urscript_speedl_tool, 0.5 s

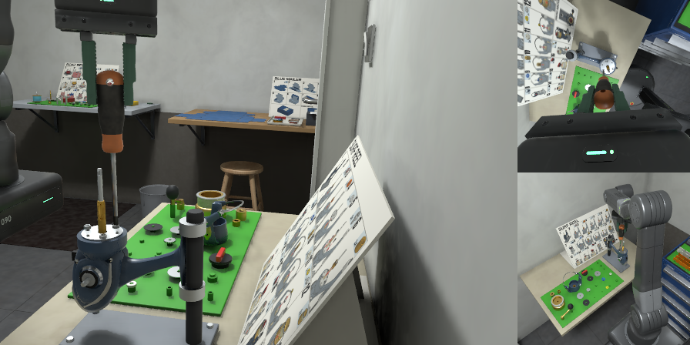R -181 49 543, 0 100 -4, -96 -1 -28, 31. Base. Camera 373, 1 25 97, 100 -5 0

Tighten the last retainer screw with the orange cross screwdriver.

speedl(in_tool([0.000, -0.003, -0.028, 0.03, 0.01, -0.89]), a=5)
rq_move(254)
set_base([0.000, 0.000, 0.000])
